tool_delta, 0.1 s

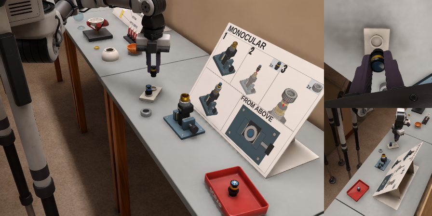R -27 514 1052, 0 100 0, 100 0 -8, 18. Base. Camera 613, 0 54 84, 100 -1 0

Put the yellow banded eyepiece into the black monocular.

R490506471500500500482
